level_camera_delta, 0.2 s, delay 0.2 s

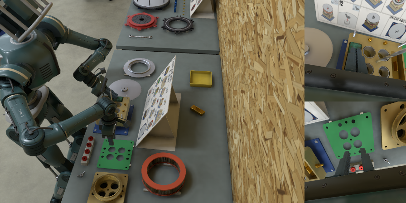R -192 1068 891, 0 100 0, -11 0 -99, 26. L -210 1089 1207, 76 65 -8, -11 0 -99, 2. Base. Camera 2019, -1 68 73, 100 1 0

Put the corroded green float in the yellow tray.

R500500500 L500485500500500500501 B500500500
